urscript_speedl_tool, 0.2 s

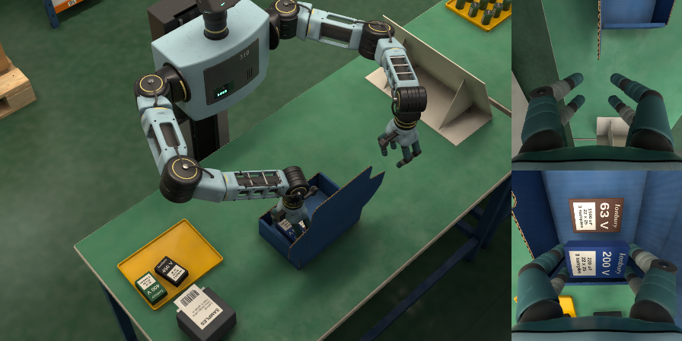R 82 1617 1022, 0 100 0, 66 0 -75, 77, tips 19 -46 131, 19 47 131, -19 46 131, -19 -47 131. L 373 1439 1148, 0 100 0, -66 0 76, 36, tips 19 26 131, 19 -26 131, -19 -26 131, -19 26 131. Base. Camera 2500, -1 80 61, 100 1 0

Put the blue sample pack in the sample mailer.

speedl(in_tool([-0.002, 0.000, 0.042, 0.00, 0.00, 0.00]), a=5) # right
rq_move(113) # right
set_thumb([0.000, 0.000, 0.000]) # right
set_index([0.000, 0.000, 0.000]) # right
set_middle([0.000, 0.000, 0.000]) # right
set_ring([0.000, 0.000, 0.000]) # right
speedl(in_tool([0.002, 0.001, -0.001, 0.00, 0.00, 0.00]), a=5) # left
rq_move(173) # left
set_thumb([0.000, 0.000, 0.000]) # left
set_index([0.000, 0.000, 0.000]) # left
set_middle([0.000, 0.000, 0.000]) # left
set_ring([0.000, 0.000, 0.000]) # left
set_base([0.000, 0.000, 0.00])
